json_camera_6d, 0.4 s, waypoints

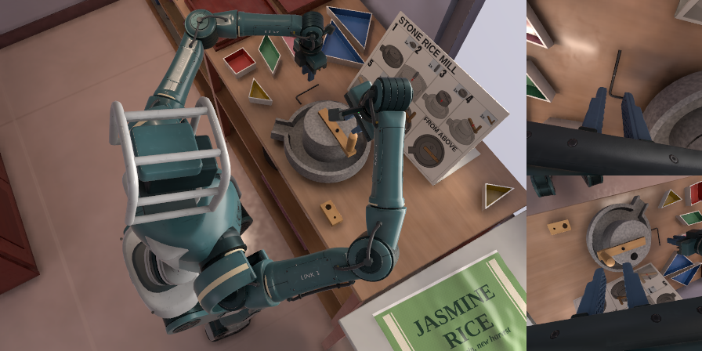R 205 -119 1016, -13 13 98, -45 -89 6, 23. L 141 -320 1411, 4 42 91, 52 77 -37, 22. Base. Camera 2027, -4 -42 -91
{"right": {"position": [0.205, -0.119, 1.016], "rotation": [-0.884, 0.436, -0.170, -0.451, -0.891, 0.058], "gripper": 0.023}, "left": {"position": [0.141, -0.320, 1.411], "rotation": [0.851, -0.489, 0.190, 0.524, 0.767, -0.371], "gripper": 0.022}, "base": [0.000, 0.000, 0.000]}

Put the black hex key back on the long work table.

{"done": true}
